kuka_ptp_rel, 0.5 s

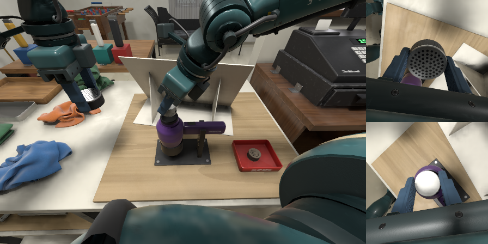R joints -27 138 47 132 -70 44 36, 385 -106 231, 39 32 -86, 64 -77 0, 38. L joints 139 14 -127 89 -41 77 126, 451 67 253, 0 1 -100, 96 -28 0, 56. Torso joints 321. Base. Camera 105 -31 452, 66 -27 -70, -38 -93 0

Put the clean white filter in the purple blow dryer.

R: PTP_REL {A1 -1.87, A2 -0.36, A3 0.31, A4 0.77, A5 -3.06, A6 -0.31, A7 2.06}
R: GRIP(28.8)
L: PTP_REL {A1 0.06, A2 -0.06, A3 0.06, A4 -0.18, A5 0.08, A6 0.19, A7 -0.05}
L: GRIP(46.6)
SET_torso({t1 -1.2})
